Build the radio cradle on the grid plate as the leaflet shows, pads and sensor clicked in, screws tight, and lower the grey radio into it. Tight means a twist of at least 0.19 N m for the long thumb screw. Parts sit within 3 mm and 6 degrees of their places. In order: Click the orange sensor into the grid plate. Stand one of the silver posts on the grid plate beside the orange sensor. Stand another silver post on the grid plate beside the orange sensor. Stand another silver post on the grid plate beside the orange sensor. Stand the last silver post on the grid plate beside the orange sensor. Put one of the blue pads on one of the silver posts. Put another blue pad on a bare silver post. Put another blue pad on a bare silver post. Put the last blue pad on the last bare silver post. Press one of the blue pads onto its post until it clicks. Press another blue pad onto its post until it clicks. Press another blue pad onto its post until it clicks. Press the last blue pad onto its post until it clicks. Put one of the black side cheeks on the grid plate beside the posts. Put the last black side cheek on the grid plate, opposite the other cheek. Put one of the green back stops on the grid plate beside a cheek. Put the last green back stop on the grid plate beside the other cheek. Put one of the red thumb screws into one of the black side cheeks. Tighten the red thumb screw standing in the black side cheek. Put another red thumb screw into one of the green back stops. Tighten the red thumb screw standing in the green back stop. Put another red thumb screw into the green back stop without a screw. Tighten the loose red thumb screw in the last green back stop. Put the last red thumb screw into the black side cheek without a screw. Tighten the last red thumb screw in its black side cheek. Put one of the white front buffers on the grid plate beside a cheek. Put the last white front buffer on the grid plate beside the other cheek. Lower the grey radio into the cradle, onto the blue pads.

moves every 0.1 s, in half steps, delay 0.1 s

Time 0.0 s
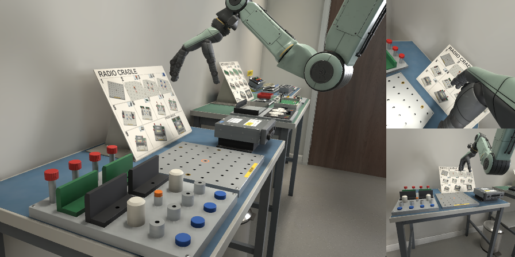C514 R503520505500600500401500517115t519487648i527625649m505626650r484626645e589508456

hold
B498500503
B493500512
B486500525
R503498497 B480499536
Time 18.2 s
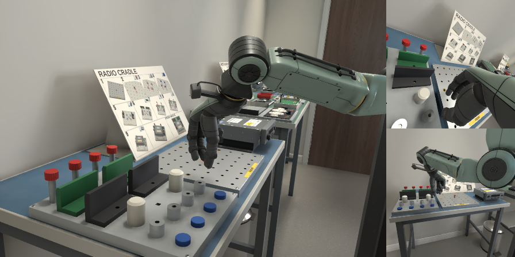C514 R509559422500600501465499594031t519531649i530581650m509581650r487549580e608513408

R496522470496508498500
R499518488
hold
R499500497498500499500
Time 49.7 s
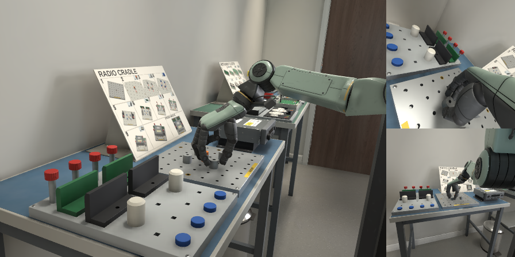C514 R519570454499600500400499491027t519533649i531578650m508579650r487551568e611513403

R500474500r500499507
hold
R500498500
Rr500500501
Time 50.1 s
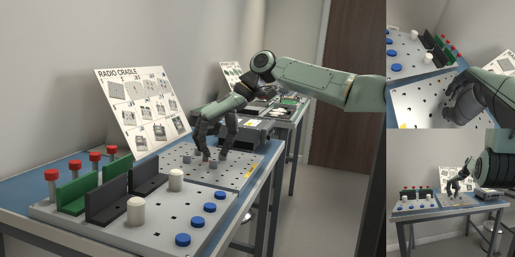C514 R519564454499600500400499491028t519533649i531579650m508579650r487548578e611513403

Rr500500501
Rt500498501i499503501m500499499
Rt500488502i498515503m499488490
Rt500472502i495528502m499478471
Rt501464499i491537498m500478455
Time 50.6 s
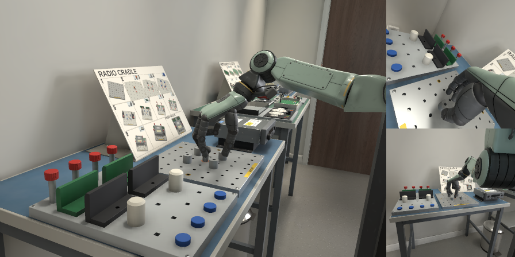C514 R519564455499600500400499491036t519525650i530590652m507570643r487548580e610513403

Rt501470497i492527496m502487459
Rt500481497i494515496m501496476
Rt500491498m500498490
Rm500500494
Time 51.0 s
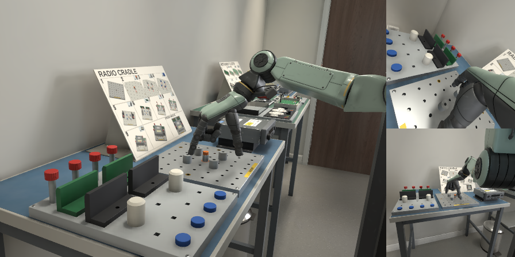C514 R519564455499600500400499491080t519488648i520624649m508552595r487548580e610513403

Rm500501495
Rt500505501i500494501m500501497
R498496495499504497500t500509501i500491501
R499494488497510497500t500511501i500489501
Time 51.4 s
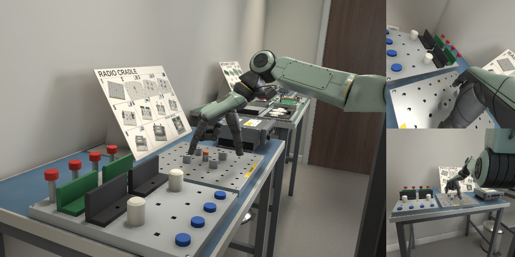C514 R519564454499600500400499491077t519490648i520620649m508553590r487548580e610513403

R499494482496514494500t500510500i500490500
R499494478498518490500t500510500i500490500
R498496475499522488500t500510500i500490500
R498496471497524488500t500509498i500490494
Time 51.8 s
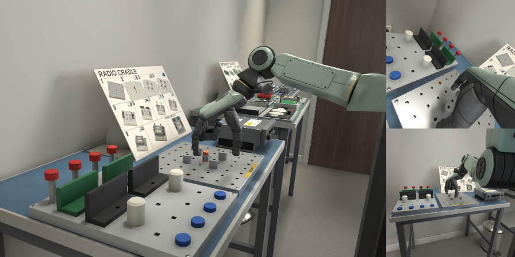C514 R518563449506600497400506506054t520506649i520605650m508553590r487548580e613513402

R499498464497528488500t500510492i500490488
R498498462499532487500t502511484i502491484
R499498458501534487500t502510483i502492487
R498498455505536489500t502508488i502491493
